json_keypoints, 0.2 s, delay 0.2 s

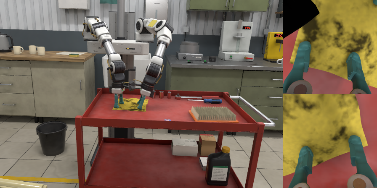R 547 58 840, 1 3 -100, 97 -26 0, 58. L 555 170 841, 1 -32 -95, -100 -5 0, 58. Camera 1720 195 1252, -96 -2 -29, -3 100 3
{"right": {"points": [546.4, 53.7, 959.9, 510.0, 67.7, 839.9, 584.9, 47.6, 839.9]}, "left": {"points": [553.3, 208.5, 955.0, 516.1, 167.7, 841.6, 593.7, 171.5, 841.4]}}

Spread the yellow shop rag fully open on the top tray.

{"right": {"points": [546.7, 51.5, 959.6, 510.0, 65.5, 839.8, 584.9, 45.0, 839.6]}, "left": {"points": [553.1, 210.5, 955.7, 516.0, 169.7, 842.3, 593.6, 173.6, 842.1]}}
